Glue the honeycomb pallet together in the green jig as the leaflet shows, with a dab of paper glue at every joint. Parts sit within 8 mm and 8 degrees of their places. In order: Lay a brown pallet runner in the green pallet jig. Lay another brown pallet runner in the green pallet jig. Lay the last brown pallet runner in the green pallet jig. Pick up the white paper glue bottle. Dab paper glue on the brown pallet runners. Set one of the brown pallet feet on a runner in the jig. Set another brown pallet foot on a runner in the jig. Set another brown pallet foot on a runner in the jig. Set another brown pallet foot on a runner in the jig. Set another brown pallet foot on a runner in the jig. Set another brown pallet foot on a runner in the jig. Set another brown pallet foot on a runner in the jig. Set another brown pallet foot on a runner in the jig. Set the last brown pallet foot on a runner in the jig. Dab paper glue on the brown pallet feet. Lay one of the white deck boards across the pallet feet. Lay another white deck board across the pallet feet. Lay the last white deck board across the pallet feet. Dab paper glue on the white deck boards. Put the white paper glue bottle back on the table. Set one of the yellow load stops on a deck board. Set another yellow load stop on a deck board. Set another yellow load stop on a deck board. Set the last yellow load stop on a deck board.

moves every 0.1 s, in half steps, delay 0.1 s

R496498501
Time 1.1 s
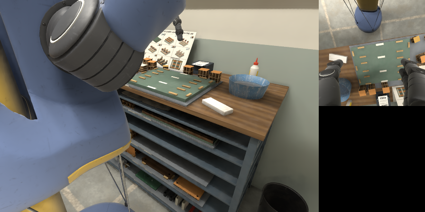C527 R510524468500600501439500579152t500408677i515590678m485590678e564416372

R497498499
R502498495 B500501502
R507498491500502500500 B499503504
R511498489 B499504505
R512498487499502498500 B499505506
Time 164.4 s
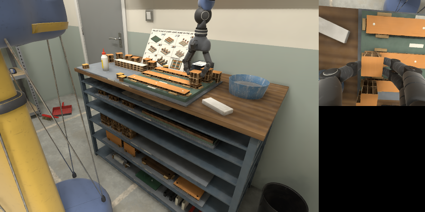C527 R552572474500600500422500563051t500463676i515536678m485536678e555443375

R497506497
R497500497
hold
hold
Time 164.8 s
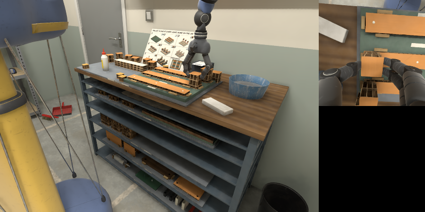C527 R552574474500600500422500563050t500463676i515536678m485536677e555443375

Rt500509498i500493499m500493499
Rt500499500i500499500m500499500
Rt500498500i500501500m500501500
Rt500498500i500503500m500503500
Rt500497500i500504500m500504500
Rt500492500i500508500m500508500
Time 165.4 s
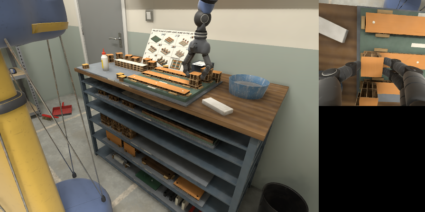C527 R552574474500600500422500563055t500461676i515538678m485538678e555443375

hold
hold
Ri500502500
hold
R497484499
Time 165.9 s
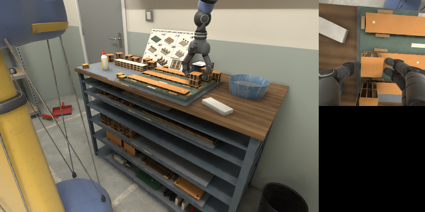C527 R552574474500600500422500563070t500453676i515545678m485545678e555443375

R497464499
R512448515
R542442541
R572452568498498501500
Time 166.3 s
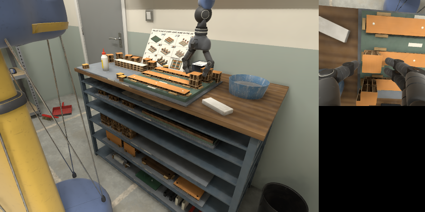C527 R553568475500600501422500563070t500453676i515545678m485545678e554442374

R589470587
R598486594499496498500
R598494594
R596498591501498497500
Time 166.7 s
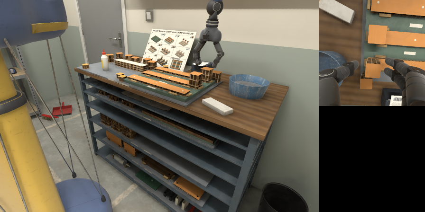C527 R570562492499600500421499562070t500453676i515545678m485545678e558442390

R592506586501498497500e512494611
R572518568501498497500e506496597
R538530536e504502563
R512534508
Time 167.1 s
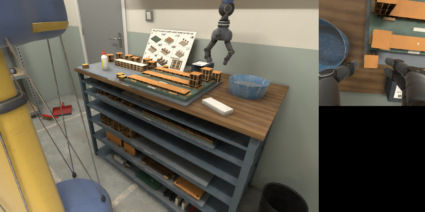C527 R589564509499600500420499560070t500453676i515545678m485546678e560440411

R499518498
R496506495
hold
hold
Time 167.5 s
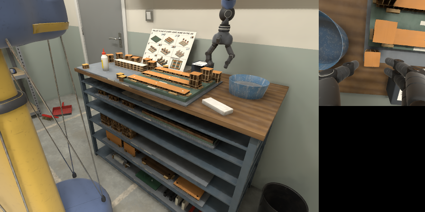C527 R590569511500600500420500560070t500453676i515545678m485545678e561442414

hold
R497510497
R494524496500498500500
R494542496
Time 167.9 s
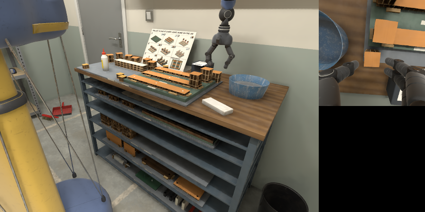C527 R590570511500600500420500560070t500453676i515545678m485545678e560442414

R495550498
R495546498
R496530500
R497512497
